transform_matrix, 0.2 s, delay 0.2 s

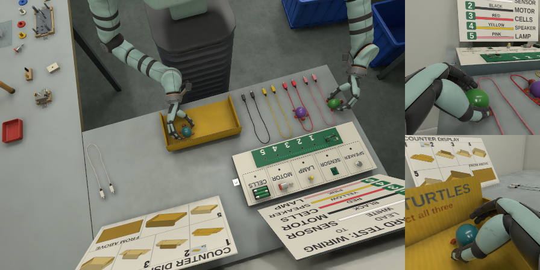R 417 -134 21, 71 40 -57, 57 -81 14, 60, tips 13 3 105, 18 76 106, 4 75 105. L 470 450 17, 19 -74 -65, -98 -13 -13, 37, tips 13 -13 105, 17 -64 106, 4 -61 106. Base. Camera 743 -106 853, -33 3 -94, 26 96 -6
right matrix: 0.406 0.571 0.714 0.417 0.429 -0.808 0.403 -0.134 0.807 0.143 -0.573 0.021; gripper: 0.060; thumb: 0.013 0.003 0.105; index: 0.018 0.076 0.106; middle: 0.004 0.075 0.105
left matrix: -0.010 -0.983 0.185 0.470 -0.659 -0.133 -0.741 0.450 0.752 -0.130 -0.646 0.017; gripper: 0.037; thumb: 0.013 -0.013 0.105; index: 0.017 -0.064 0.106; middle: 0.004 -0.061 0.106
base: 0.000 0.000 0.000

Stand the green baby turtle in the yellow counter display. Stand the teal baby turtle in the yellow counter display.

right matrix: 0.406 0.571 0.714 0.399 0.429 -0.808 0.403 -0.136 0.807 0.143 -0.573 0.049; middle: 0.004 0.076 0.105
left matrix: -0.010 -0.983 0.185 0.470 -0.659 -0.133 -0.741 0.450 0.752 -0.129 -0.646 0.018; gripper: 0.033; index: 0.017 -0.055 0.105
